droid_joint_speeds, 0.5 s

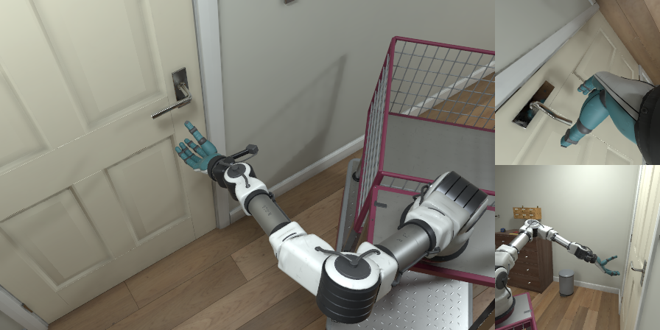R joints 32 66 -75 115 -26 -14 -88, 195 -772 1001, -56 -80 22, -13 -18 -97, 96, tips 15 -12 123, 21 105 124, 4 107 125, -13 107 122. Camera 922 -460 2131, -51 -11 -85, -21 98 1

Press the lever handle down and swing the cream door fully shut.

[-0.02, 0.01, -0.01, 0.02, 0.01, 0.00, 0.00, 0.00, 0.000, 0.000, 0.000, 0.000, 0.000, 0.000, 0.000, 0.000, 0.000, 0.000, 0.000, 0.000]
